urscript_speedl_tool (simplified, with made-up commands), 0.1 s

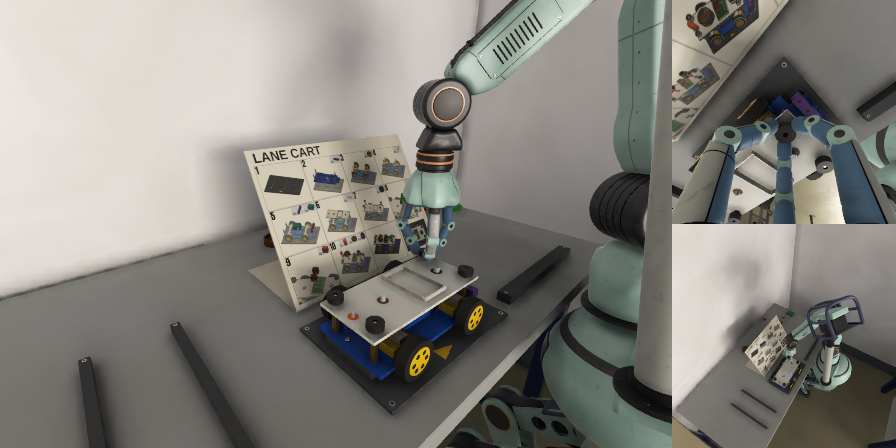R 163 265 547, 0 100 0, 82 0 -57, 20, tips 0 -16 147, 17 9 147, -16 10 147. Base. Camera 360, 0 37 93, 100 0 0

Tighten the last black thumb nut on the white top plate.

speedl(in_tool([0.004, 0.003, 0.003, -0.01, 0.00, 2.19]), a=5)
rq_move(248)
set_thumb([0.000, 0.011, -0.004])
set_index([-0.012, -0.005, -0.008])
set_middle([0.013, -0.004, -0.008])
set_base([0.000, 0.000, 0.00])
